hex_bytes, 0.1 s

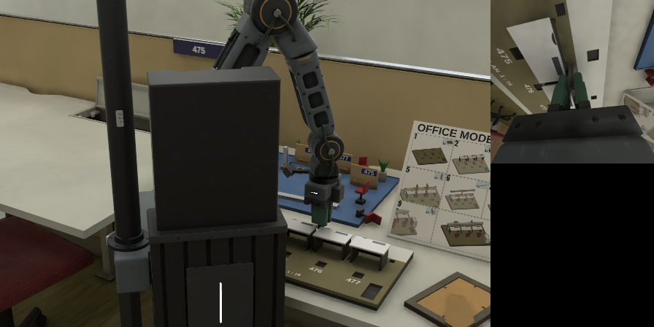R 184 729 1395, 0 100 1, 51 -1 86, 11. Base. Camera 812, 0 39 92, 100 0 0

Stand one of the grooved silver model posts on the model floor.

800800800800800800BEC800800800
